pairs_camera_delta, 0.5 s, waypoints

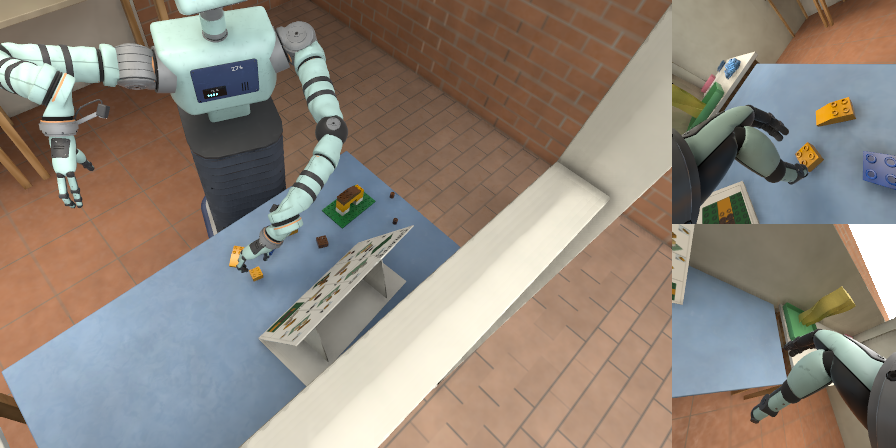R -543 -84 921, -5 55 83, 2 84 -55, 81, tips 13 -10 103, 18 89 104, 3 89 105. L -229 110 1215, -6 54 84, 88 -36 29, 48, tips 13 -9 104, 17 -70 106, 4 -69 105. Camera 1156, 6 -55 -83

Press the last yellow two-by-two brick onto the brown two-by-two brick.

R: position x=+1 y=+0 z=+0 thumb thumb_x=+0 thumb_y=+0 thumb_z=+0 | L: position x=-4 y=+17 z=+21 rotation rx=-0.6 ry=-0.5 rz=-0.9 grip=-1 thumb thumb_x=+0 thumb_y=+0 thumb_z=+0 index index_x=+0 index_y=+0 index_z=-1 middle middle_x=+0 middle_y=+0 middle_z=+0
